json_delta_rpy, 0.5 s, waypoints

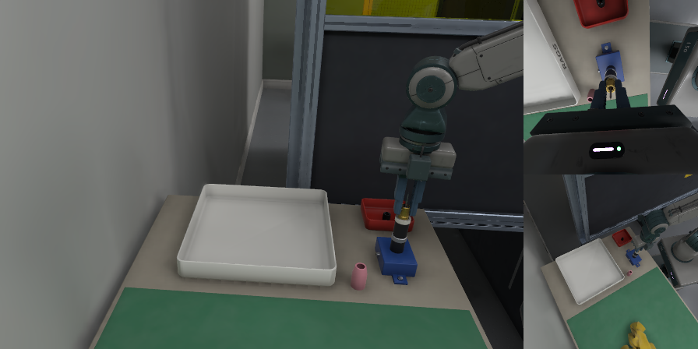R 432 -1 124, 0 0 -100, -98 -18 0, 15. Camera 438 699 523, 32 -83 -46, -93 -37 2

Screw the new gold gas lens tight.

{"arm": {"position": {"x": 0.1, "y": 0.2, "z": 0.1}, "rotation": {"roll": 0.3, "pitch": 0.0, "yaw": -52.9}, "grip": 0.00}}
